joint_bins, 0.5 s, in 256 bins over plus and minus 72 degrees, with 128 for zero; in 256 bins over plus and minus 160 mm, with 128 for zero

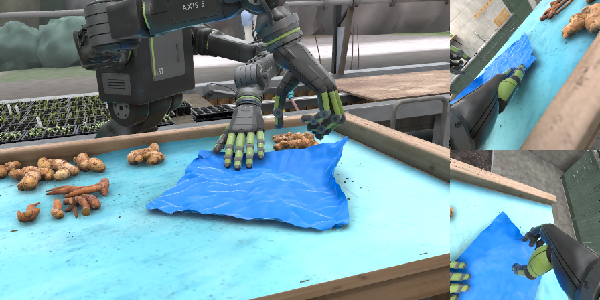R joints 102 40 -96 49 98 -74 -3, 632 -355 1009, -24 -4 -97, 95 21 -24, 50, tips 19 13 124, 21 83 126, 4 74 112, -12 66 105, -23 54 91. L joints 79 -3 -92 77 68 -42 15, 452 -233 872, 6 -14 -99, -33 93 -15, 30, tips 55 -104 74, 26 -142 98, 4 -155 100, -18 -143 99, -40 -123 85. Torso joints 377. Camera 843 -971 1181, -48 82 -31, 87 49 -5

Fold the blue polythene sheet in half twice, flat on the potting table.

116 121 135 115 128 149 118 136 128 128 128 128 127 128 128 129 130 128 132 130 129 130 130 128 128 128 128 128 128 128 77 128 128 128 128 128 128 128 128 128 128 128 128 128 128 128 128
